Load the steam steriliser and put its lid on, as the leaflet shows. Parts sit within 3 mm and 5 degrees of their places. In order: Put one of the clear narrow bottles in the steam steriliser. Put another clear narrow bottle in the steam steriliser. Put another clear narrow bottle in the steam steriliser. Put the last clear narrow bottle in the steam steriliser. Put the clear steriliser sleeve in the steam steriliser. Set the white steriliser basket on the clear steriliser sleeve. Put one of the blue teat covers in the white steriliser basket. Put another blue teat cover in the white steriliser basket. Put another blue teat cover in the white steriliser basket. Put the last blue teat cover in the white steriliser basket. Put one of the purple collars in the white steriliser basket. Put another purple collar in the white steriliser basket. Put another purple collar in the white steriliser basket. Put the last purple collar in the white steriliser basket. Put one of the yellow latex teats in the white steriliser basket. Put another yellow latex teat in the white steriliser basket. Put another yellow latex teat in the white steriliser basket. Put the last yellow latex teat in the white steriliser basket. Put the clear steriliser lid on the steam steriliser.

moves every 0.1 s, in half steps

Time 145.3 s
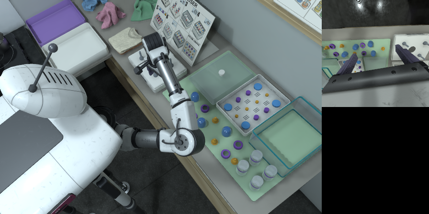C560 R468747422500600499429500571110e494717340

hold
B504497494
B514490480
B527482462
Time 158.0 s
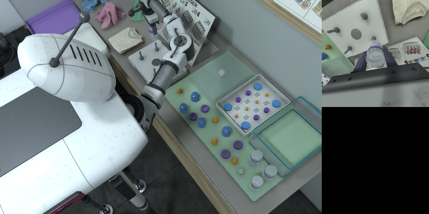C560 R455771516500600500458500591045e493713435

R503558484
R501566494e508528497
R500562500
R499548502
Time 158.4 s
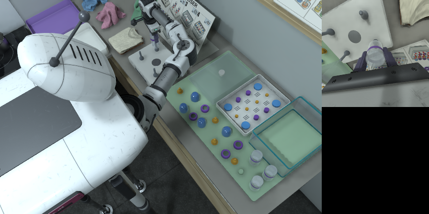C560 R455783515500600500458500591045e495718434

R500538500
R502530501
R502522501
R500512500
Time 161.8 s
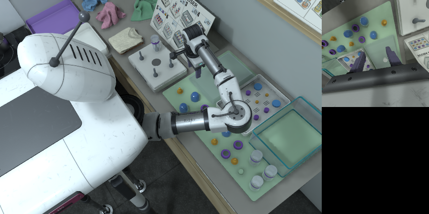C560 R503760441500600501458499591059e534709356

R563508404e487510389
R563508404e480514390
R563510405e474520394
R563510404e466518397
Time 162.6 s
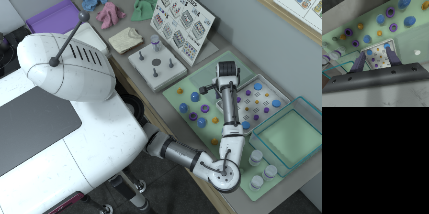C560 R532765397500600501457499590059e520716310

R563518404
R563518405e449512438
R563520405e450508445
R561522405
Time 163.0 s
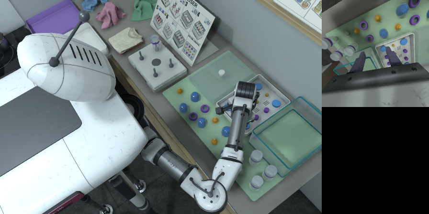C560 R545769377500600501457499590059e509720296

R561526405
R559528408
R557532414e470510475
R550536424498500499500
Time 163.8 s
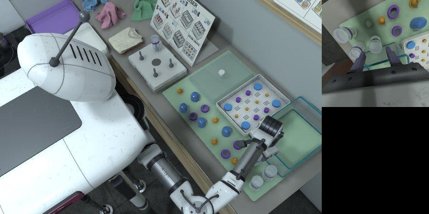C560 R561783352500600500457500590059e498728287

R500504500
hold
hold
R499520502
R499542502
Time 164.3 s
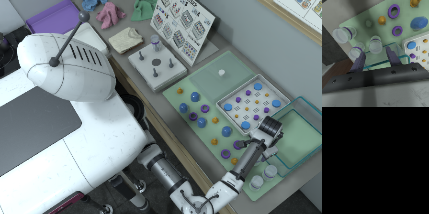C560 R561784352500600500457500590059e498729287

R499558502e497526501
R500560500e497522501
R499550497
R500534500
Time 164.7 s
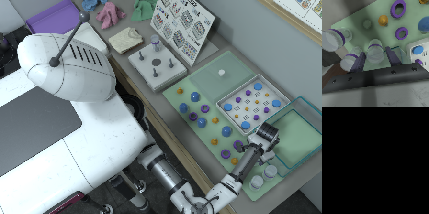C560 R561796352500600500457500590059e498734287

R500518500
hold
hold
R500500500
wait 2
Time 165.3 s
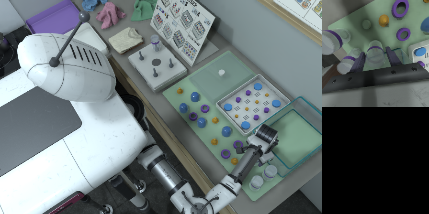C560 R561799352500600500457500590059e498736287

R500500500500500500460
R500500500500500500460
R500500500500500500460
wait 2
R500500500500500500460
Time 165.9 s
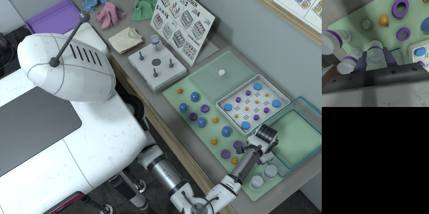C560 R561799352500600500457500590045e498736287

R500500500500500500490
R500500500500500500490
R500500500500500500490
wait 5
R500476500
R496454505
R475444530
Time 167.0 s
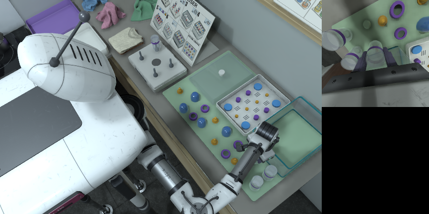C560 R560792353500600500457500591045e498734287

R452446557e513472506
R438456575
R430466582
R428474586
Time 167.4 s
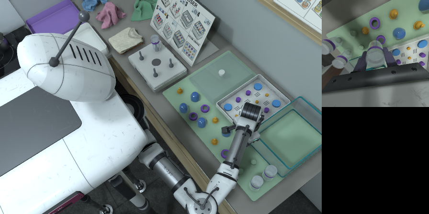C560 R547783369501600500457501590045e501730290

R428478586e538490533
R428480586e545488542
R428480586e547488546
R428482586
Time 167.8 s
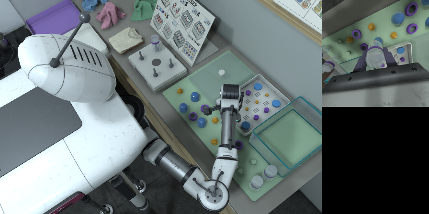C560 R531779387501600499457501590045e510728298

R425484587
R425486587
R425486587e555490586
R425486587e553486592
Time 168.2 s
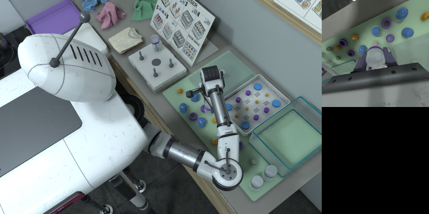C560 R515776406501600499457501590045e522726314

R428488586502500501500e548486603
R426490585e543492609
R425488587e537490618
R427486588e531484621
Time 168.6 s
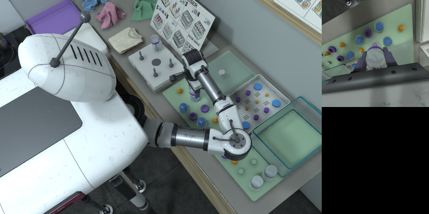C560 R500773424501600499457501590045e532723338

R425488587e521488624
R426490585e510488623
R425490587e500486627
R425490587e493488622
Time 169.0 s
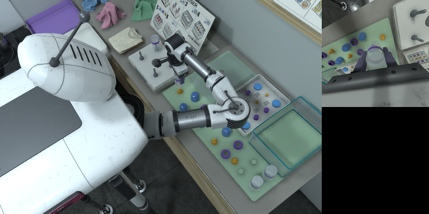C560 R484771443500600499457501590045e535720365

R425490587502500501500e481490619
R428492586e471488617
R428494586e464492613
R425490587e457488610
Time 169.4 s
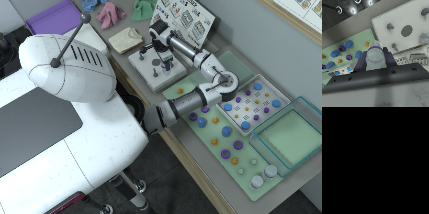C560 R468769461500600499458501591045e529717391

R424492584e450492605
R426494585502500501500e445494598
R427496588e437494595
R427496588e434496587
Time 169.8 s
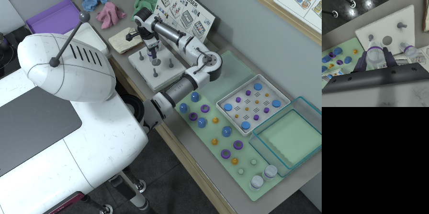C560 R452768480500600499458501591045e517716413

R428496586e427496583
R430498582e428496573
R434500578
R447504564
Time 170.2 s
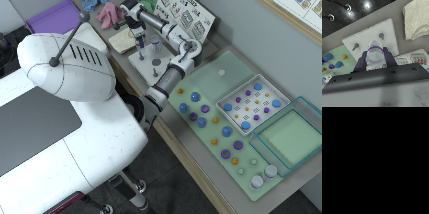C560 R437767497500600499458501591045e501715430

R463508549
R481514527
R495516511
R501512503
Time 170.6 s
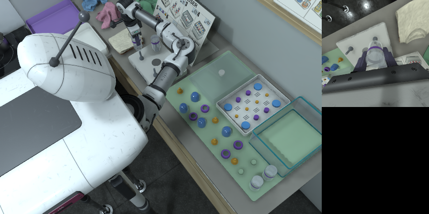C560 R434770502500600500458500591045e494717435

hold
R501502498
hold
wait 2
R503522499
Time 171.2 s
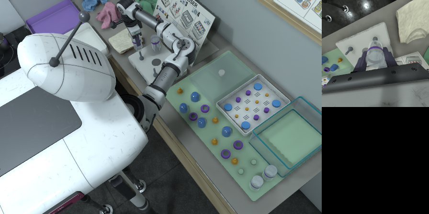C560 R434771501500600500458500591045e494717435

R503544499e506520496
R503558499e506526496
R502560501e503524499
R500552500
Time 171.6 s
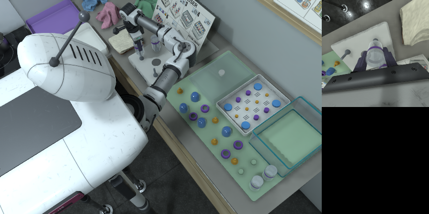C560 R434782501500600500458500591045e495722434

R500540500
R500532500
R500526500
R500518500
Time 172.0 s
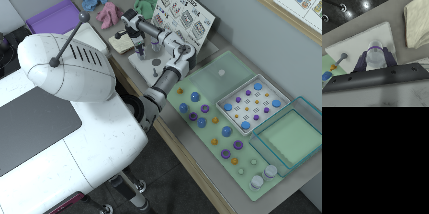C560 R434789501500600500458500591045e494726434

R500508500
hold
hold
R500506500499500502515
R500506500499500502513
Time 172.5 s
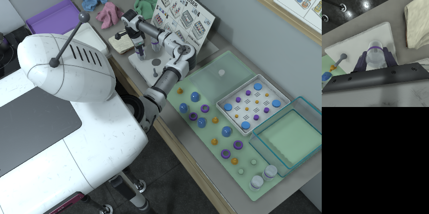C560 R434789501500600500458500591045e494726435

hold
hold
hold
hold
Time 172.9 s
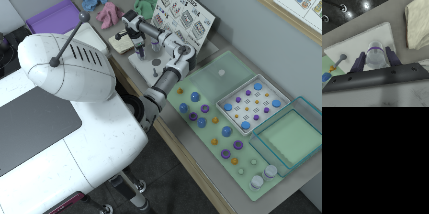C560 R434790501500600499458501591058e494727434

hold
hold
hold
R500476500
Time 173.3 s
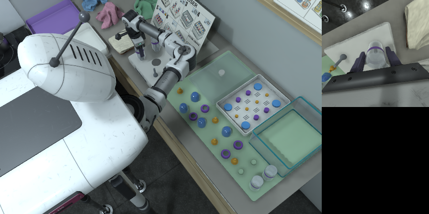C560 R434790501499600499458500591058e494727434

R501450498
R504424495
R508414486e513452491
R530430459e540458470
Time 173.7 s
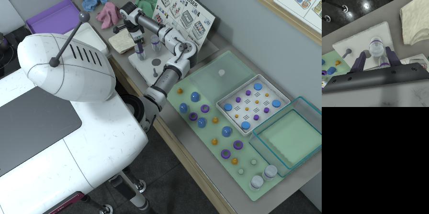C560 R435776500499600500458500591058e496720433

R551462426e569478444
R565484411500500500500e581490427
R566490407e577494423
R564492406e573498417
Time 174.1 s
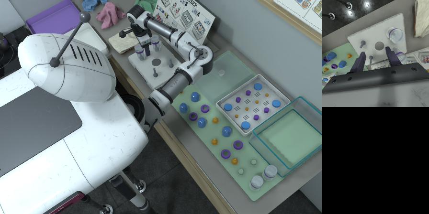C560 R446770485500600501458499591058e512716419

R564494406e569504410
R567498405e563502405
R567498405e555504402
R566498407e549502397
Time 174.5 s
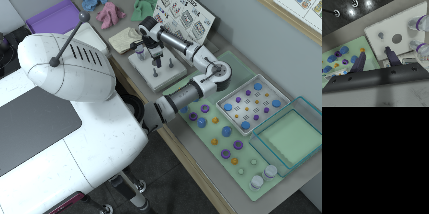C560 R461769463500600501458499591058e525717399

R564498406
R565500404
R567500405
R566500407498500499500e519504375
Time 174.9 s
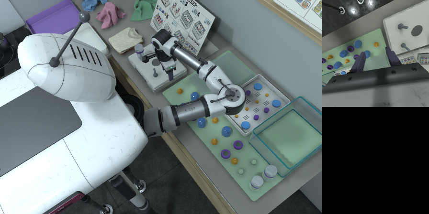C560 R475768443499600501458499591058e533719374

R566500407
R566500407
R566500407
R566500407
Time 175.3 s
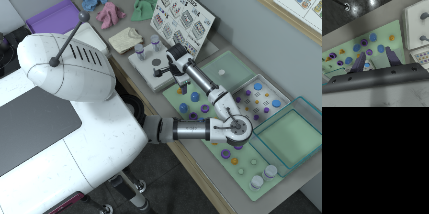C560 R489768423500600501458499591058e534721345

R564500406e465514364
R564500406498500499500e452486364
R566502407e440474370
R566502407e432484379
